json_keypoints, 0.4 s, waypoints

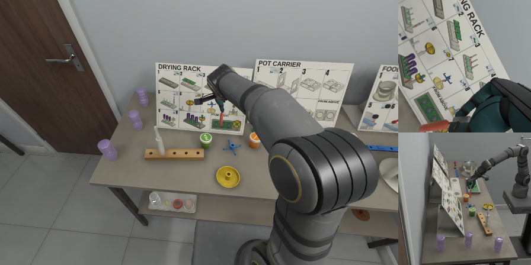R 528 125 222, 1 -20 -98, 100 9 0, 3, tips 13 27 104, 13 46 106, 5 38 54. Base. Head 5 50. Camera 16 166 681, 64 6 -77, 9 -100 0
{"arm": {"points": [525.9, 149.8, 339.9, 516.2, 124.2, 222.5, 538.9, 126.2, 222.4], "thumb": [13.1, 26.7, 104.4], "index": [13.4, 46.4, 106.1], "middle": [5.3, 37.7, 54.4]}, "base": [0.0, 0.0, 0.000], "head": [0.087, 0.873]}

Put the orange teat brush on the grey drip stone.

{"arm": {"points": [523.9, -14.5, 339.9, 510.7, -38.9, 222.7, 530.6, -40.5, 222.5], "thumb": [13.8, 34.2, 102.1], "index": [14.5, 38.4, 103.6], "middle": [5.4, 37.7, 54.3]}, "base": [0.2, 0.1, 0.001], "head": [0.087, 0.874]}
